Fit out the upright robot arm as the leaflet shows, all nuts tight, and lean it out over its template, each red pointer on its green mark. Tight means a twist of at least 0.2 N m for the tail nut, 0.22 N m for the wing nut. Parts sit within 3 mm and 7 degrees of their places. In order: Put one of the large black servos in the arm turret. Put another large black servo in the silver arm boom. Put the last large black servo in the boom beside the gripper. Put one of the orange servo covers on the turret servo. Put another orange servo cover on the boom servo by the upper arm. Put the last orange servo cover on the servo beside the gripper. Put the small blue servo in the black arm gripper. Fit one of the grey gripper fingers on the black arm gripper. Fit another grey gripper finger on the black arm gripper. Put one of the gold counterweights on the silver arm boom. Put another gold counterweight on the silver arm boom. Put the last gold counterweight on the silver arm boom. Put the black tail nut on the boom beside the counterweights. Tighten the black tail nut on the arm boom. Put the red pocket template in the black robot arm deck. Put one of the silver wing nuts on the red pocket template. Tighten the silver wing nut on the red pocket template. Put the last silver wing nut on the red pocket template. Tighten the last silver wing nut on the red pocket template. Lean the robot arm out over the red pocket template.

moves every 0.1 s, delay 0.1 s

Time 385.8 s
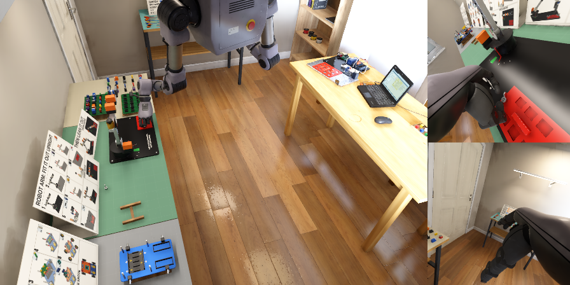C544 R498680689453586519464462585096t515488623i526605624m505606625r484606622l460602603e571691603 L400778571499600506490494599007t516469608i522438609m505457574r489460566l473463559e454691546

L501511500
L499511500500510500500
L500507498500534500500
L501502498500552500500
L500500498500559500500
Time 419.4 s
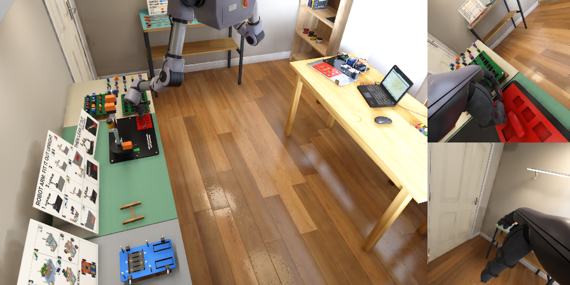C544 R472680746450586510450462578096t515488623i526605624m505606625r484606622l460602603e559691675 L390781596499600495506495400009t515470609i522437610m505457574r489460566l473462559e449685546

L502491498500455498500t500499499i500501500
L501493499500454500500i500500501
L500495499500457501500i500499501
L501497499500458501500
L501499500500458501500
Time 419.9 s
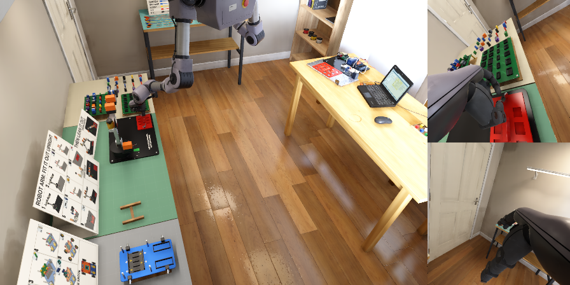C544 R472680746450586510450462578096t515488623i526605624m505606625r484606622l460602603e559691675 L391777595504600496567494426007t515469608i522438610m505457574r489460566l473462559e464686545

L503500500500458501500
L502500500499456501500
L502501500499454501500
L501501501499449501500
L501500500499444500500
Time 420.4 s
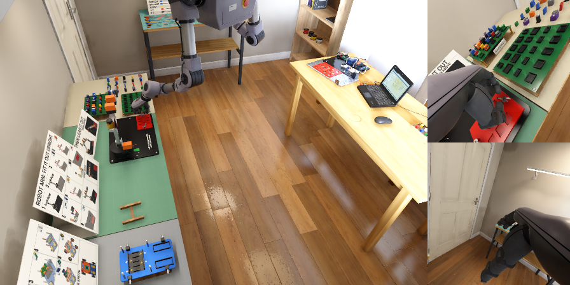C544 R472680746450586510450462578096t515488623i526605624m505606625r484606622l460602603e559691675 L391777595506600500600494495007t515469608i522438610m505457574r489460566l473462559e474689555

L501500501499442500500
L502500501499441501500
L502499502498440500500
L501499502498441499500
L500499503498441500500
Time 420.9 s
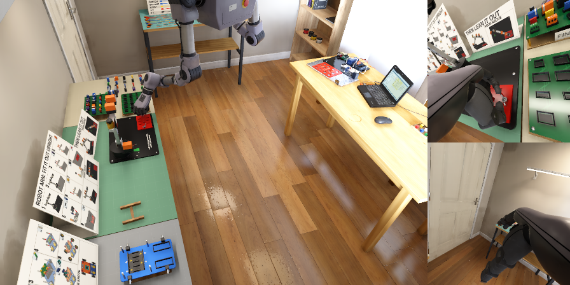C544 R472680746450586510450462578096t515488623i526605624m505606625r484606622l460602603e559691675 L392777595503600506553493584007t515469608i522438610m505457574r489460566l473462559e468693575

L500499502498441500500
L499500502499452499500
L499501501499471499500
L501505500499486499500
L502509500499495499500
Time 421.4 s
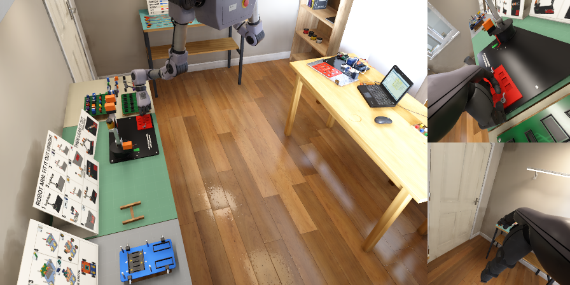C544 R472680746450586510450462578096t515488623i526605624m505606625r484606622l460602603e559691675 L392778597497600506469494595007t515469608i522438610m505457574r489460566l473462559e451692586

L500508499
hold
hold
L500500500500504500500
L500501499500525500500
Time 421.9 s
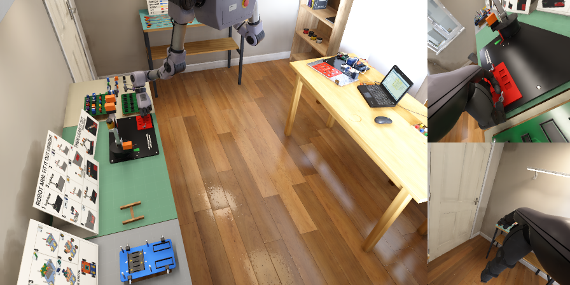C544 R472680746450586510450462578096t515488623i526605624m505606625r484606622l460602603e559691675 L392781596498600505465495594007t515469608i522438610m505457574r489460566l473462559e449692588

L500502498500547500500
L502503498500557500500
L501503498500561500500t500500501
L500502498500561501500
L499501498500562501500t499499501
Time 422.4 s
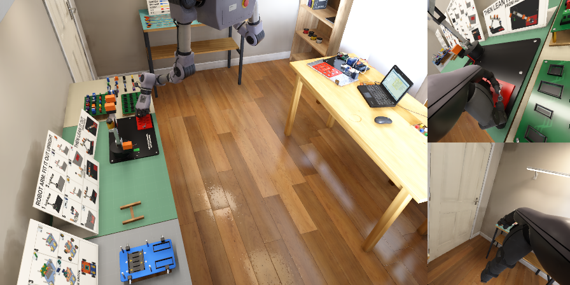C544 R472680746450586510450462578096t515488623i526605624m505606625r484606622l460602603e559691675 L392781596503600505541494591008t516470608i522437610m505457574r489460566l473462559e463694580

L499500499501561501500t499499500
L499500499501561501500
L499500499501556501500
L499500500501550500500i500501499
L499499500501545500500
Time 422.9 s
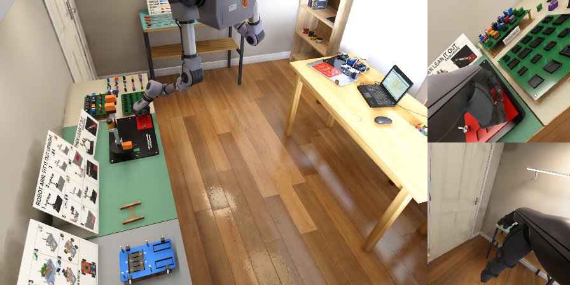C544 R472680746450586510450462578096t515488623i526605624m505606625r484606622l460602603e559691675 L392782595506600499600494505008t516470609i522437610m505457574r489460566l473462559e473691560

L499499500501541501500t499499499
L499499500501539500500
L499500501501537500500i500502499
L499500501501539500500
L500499501500540499500i500502499
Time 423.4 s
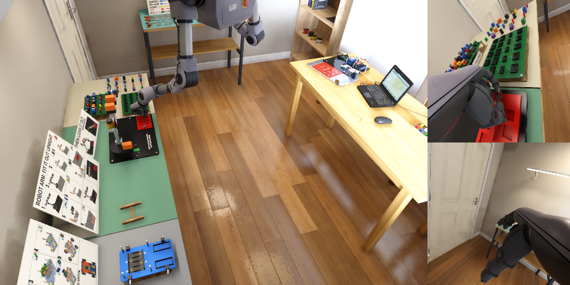C544 R472680746450586510450462578096t515488623i526605624m505606625r484606622l460602603e559691675 L391782595504600496577495436008t515469608i522436610m505457574r489460566l473462559e466688549

L500499502500542499500i500502499
L500499502501546499500i500503499
L500498502501548499500t500500501
L500495501501518499500
L500491499500478499500t501501500
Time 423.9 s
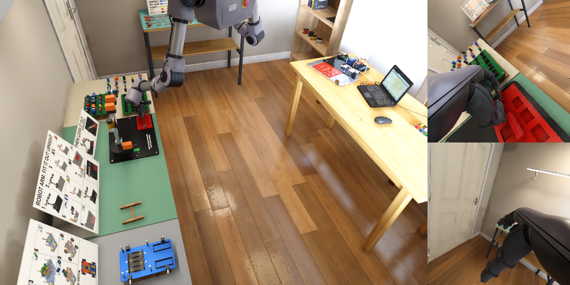C544 R472680746450586510450462578096t515488623i526605624m505606625r484606622l460602603e559691675 L390782596499600494507494400007t515469608i522437610m505457574r489460566l473462559e449685546

L502491497500457499500i500499500
L501492499501455499500
L501493500501457500500
L501496500500457501500
L502499501500458501500
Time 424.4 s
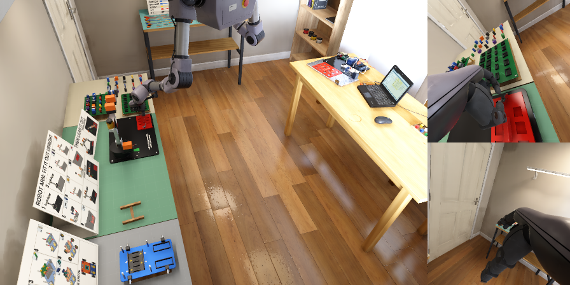C544 R472680746450586510450462578096t515488623i526605624m505606625r484606622l460602603e559691675 L391777595504600496563494423008t516470608i522438609m505457574r489460566l473462559e463685544

L501500501500459501500
L501500500499456501500
L501501500499454500500
L501501500499451501500
L501501500499446501500
